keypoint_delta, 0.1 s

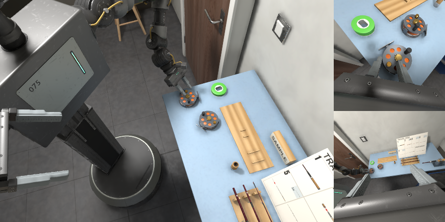R -234 369 148, 77 58 27, 32 1 -95, 110. L 12 952 654, 52 77 -37, -59 0 -81, 41. Base. Camera 999, -8 87 49, 100 9 0

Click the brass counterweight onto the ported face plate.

R500500500 L499482500497501496502501503
